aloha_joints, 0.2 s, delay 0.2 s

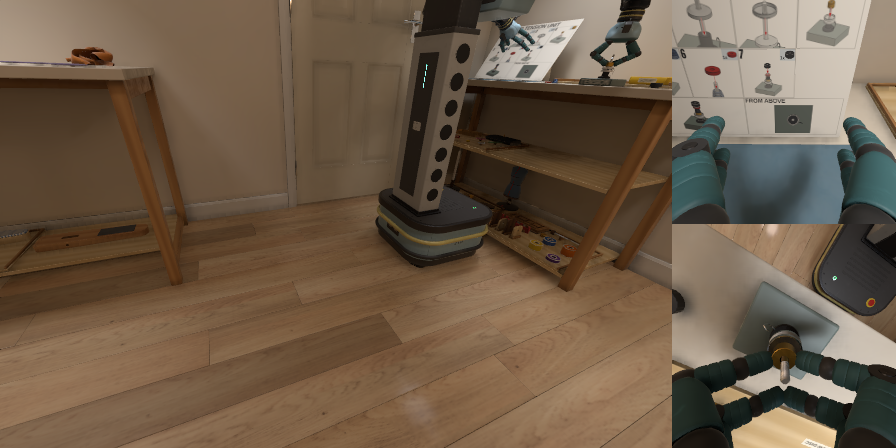R joints 37 67 -47 122 -109 93 107, 390 -275 811, 0 0 -100, -50 87 0, 15, tips 19 -15 109, 19 16 109, -19 6 109, -19 -7 109. L joints 72 69 -87 132 -159 66 -10, 530 222 911, 82 0 -57, 0 -100 0, 112, tips 19 66 131, 19 -66 131, -19 -66 131, -19 66 131. Torso joints 624. Base. Camera -903 -949 775, 35 81 -48, 93 -38 3
[1.250, 1.198, -1.515, 2.309, -2.777, 1.149, -0.179, 1.00, 0.019, 0.066, 0.131, 0.019, -0.066, 0.131, -0.019, -0.066, 0.131, -0.019, 0.066, 0.131, 0.649, 1.170, -0.822, 2.132, -1.907, 1.627, 1.870, 0.14, 0.019, -0.015, 0.109, 0.019, 0.016, 0.109, -0.019, 0.006, 0.109, -0.019, -0.007, 0.109, 0.624, 0.000, 0.000, 0.000]

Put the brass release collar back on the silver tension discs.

[1.250, 1.197, -1.514, 2.309, -2.777, 1.149, -0.179, 1.00, 0.019, 0.066, 0.131, 0.019, -0.066, 0.131, -0.019, -0.066, 0.131, -0.019, 0.066, 0.131, 0.647, 1.170, -0.823, 2.132, -1.909, 1.624, 1.868, 0.11, 0.019, -0.014, 0.109, 0.019, 0.014, 0.108, -0.019, 0.005, 0.107, -0.019, -0.005, 0.107, 0.624, 0.000, 0.000, 0.000]
